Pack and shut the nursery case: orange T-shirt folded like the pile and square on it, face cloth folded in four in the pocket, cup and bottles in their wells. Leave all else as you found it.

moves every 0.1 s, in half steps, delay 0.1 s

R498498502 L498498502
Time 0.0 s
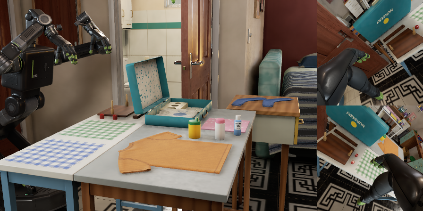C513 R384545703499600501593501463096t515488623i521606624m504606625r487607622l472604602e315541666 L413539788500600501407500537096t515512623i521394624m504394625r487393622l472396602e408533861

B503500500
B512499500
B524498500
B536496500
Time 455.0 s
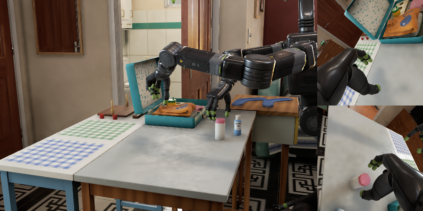C513 R564594599501600500420501440068t515506624i523588625m506588625r490540566l479539560e595545693 L503573591495599509544511411067t515494624i523412626m506412625r490460566l479461559e579538526

R500524504
R500522504500500500500t500505500i500497500m500498500r500500499l500500499e506522497
R502520504t500501500i500499500m501500500r499500500l500499500e506522497
R504516502m500499500r500500501l500499500e506524495
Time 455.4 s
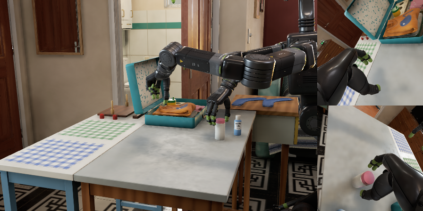C513 R563599599501600500420501440063t515509624i523586625m506587625r490540565l479539559e596548693 L503573591495599509544511411067t515494624i523412626m506412625r490460566l479461559e579538526

R504516500r500500501e503524494 L504498502
R502508500e503518494
R502502500l500501500
hold
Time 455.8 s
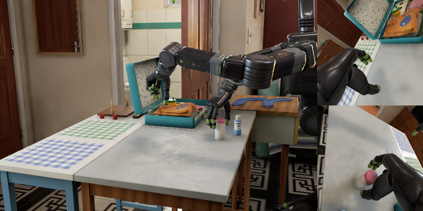C513 R564601599501600500420501441065t515507624i523587625m506587625r490540566l478539560e597552693 L503573591495599509544511411067t515494624i523412626m506412625r490460566l479461559e579538525

hold
hold
Rt500506500i500494500m500494500
Rt500511500i500488500m500489500
Rt500512500i500488500m500488500
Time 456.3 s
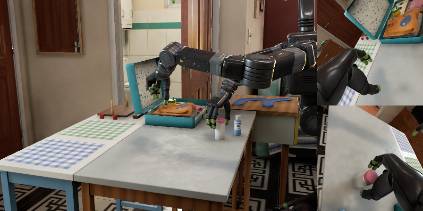C513 R564602599501600500420501441055t515512624i523581625m506582625r490540566l478539560e597552693 L503573591495599509544511411067t515494624i523412626m506412625r490460566l479461559e579538526

Rt500511500i500488500m500488500
Rt500510500i500488500m500488500
Rt500509500i500495500m500495500
Rt500499500i500499500m500499500
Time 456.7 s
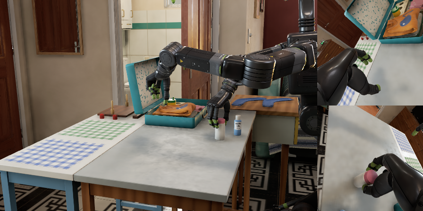C513 R564602599501600500420501440035t515520625i524570626m506570626r490540566l478539560e597552693 L503573591495599509544511411067t515494624i523412626m506412625r490460566l479461559e579538526

Rt501505499i499498499m500498499r500500499l501500499
Rt501510498i499494499m500495498r500500497l501500497
Rt501515496i499492498m500493497
Rt501514497r500500497
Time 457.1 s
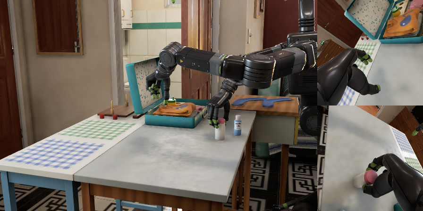C513 R564602599501600500420501440034t515521625i523570626m506569625r490540565l479539558e597552693 L503573591495599509544511411067t515494624i523412626m506412625r490460566l479461559e579538526

Rt501516497i499491498m500492498r500500497l501500498
Rr500500497l501501498
Rr500500497l501501498
Rr500500497l500500498
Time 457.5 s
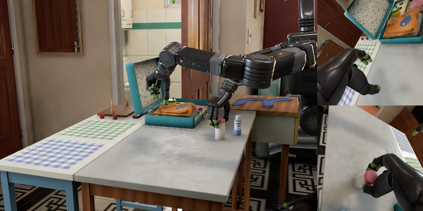C513 R564602599501600500420501440033t515521625i524570625m506569625r490540560l479540554e597552693 L503573591495599509544511411067t515494624i523412626m506412625r490460566l479461559e579538526

hold
Rr500501497l500500498
R502496502
R502488502
R502480502r499501499l500501499
R502474502
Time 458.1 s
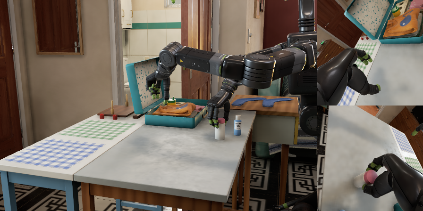C513 R564600599501600500420501440033t515521625i524570625m506569625r490541557l479540552e597551693 L503573591495599509544511411067t515494624i523412626m506412625r490460566l479461559e579538526

R502470502
R502466502r500501499l500501499
R502462502
R501458506
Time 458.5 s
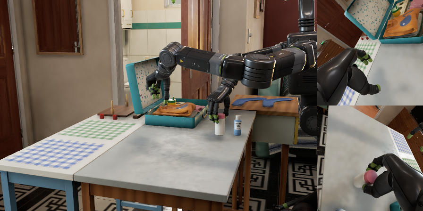C513 R564595599501600500420501440033t515521625i524570625m506569625r490542557l478542551e596548693 L503573591495599509544511411067t515494624i523412626m506412625r490460566l479461559e579538525

R495452513500502500500
R491444525500506498500e494456515
R486438538500508500500e495434525
R486438554500510500500e498438538
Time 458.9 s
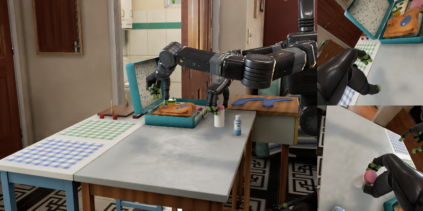C513 R562585602501600500418501443033t515521625i524570625m506569625r490542556l478542551e595540697 L503573591495599509544511411067t515494624i523412626m506412625r490460566l479461559e579538525

R487444564500512500500e505468546
R488460572500512500500e508494549
R490474572500512500500
R491486580500514500500
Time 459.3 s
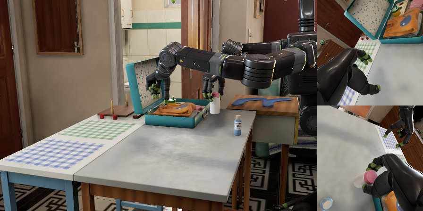C513 R559576615501600500414501449033t515521625i524570625m506569625r490542556l478542551e597536707 L503573591495599509544511411067t515494624i523412626m506412625r490460566l479461559e579538526

R492488587500514500500
R491490596502514500500
R491492600502516500500
R488492602500516500500e534494569
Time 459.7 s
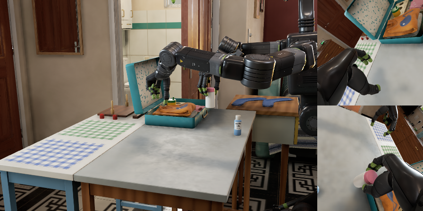C513 R557574633501600500409501458033t515521625i524570625m506569625r490542556l478542551e602536722 L503573591495599509544511411067t515494624i523412626m506412625r490460566l479461559e579538525

R486492604500518500500e538492570
R482488609500518500500
R482490607500518498500
R480494605500518500500
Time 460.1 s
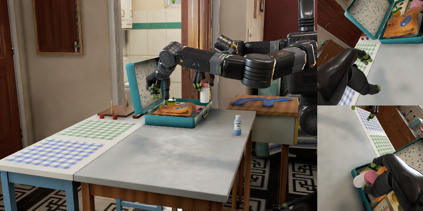C513 R553572654501600500405501470033t515521625i524570625m506569625r490542556l478542551e610535736 L503573591495599509544511411067t515494624i523412626m506412625r490460566l479461559e580538525

R482500603502518500500
R486502602502518500500
R488500602500518500500
R485498600500518500500e541496542
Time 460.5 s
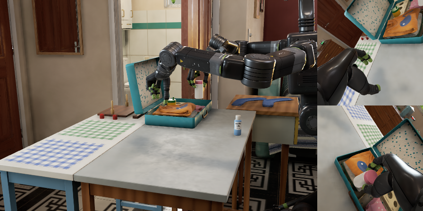C513 R549573675501600500402501482033t515521625i524570625m506569625r490542556l478542551e619537746 L503573591495599509544511411067t515494624i523412626m506412625r490460566l479461559e580538525

R482498603500520500500e538494536
R481500599500520500500e533498528
R481504597500518500500e533502524
R480506589502516500500e526502519
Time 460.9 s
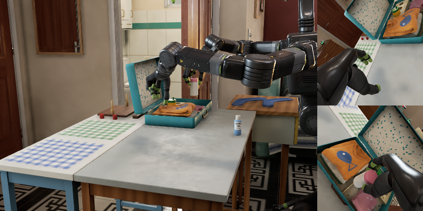C513 R545573695502600499400502495033t515521625i524570625m506569625r490542556l478542551e626536752 L503573591495599509544511411067t515494624i523412626m506412625r490460566l479461559e580538525

R476504585502516502500e518502514
R472502576500516500500e509502507
R467500566500514500500
R460502557500512502500
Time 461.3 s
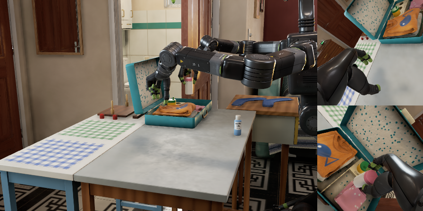C513 R540574710502600500400502505033t515521625i524570625m506569625r490542556l478542551e629536754 L503573591495599509544511411067t515494624i523412626m506412625r490460566l479461559e580538525

R458510551500512502500
R455516547500510500500
R457520545500510500500
R462526539502508502500
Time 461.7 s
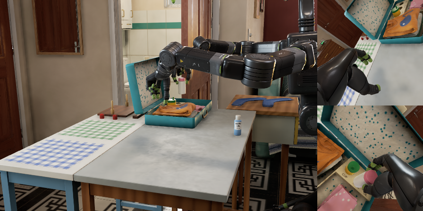C513 R530577722502600499401502514033t515521625i524570625m506569625r490542556l478542551e625538751 L503573591495599509544511411067t515494624i523412626m506412625r490460566l479461559e580538525

R471526531502508502500
R482526520
R489522513500504502500
R493522507
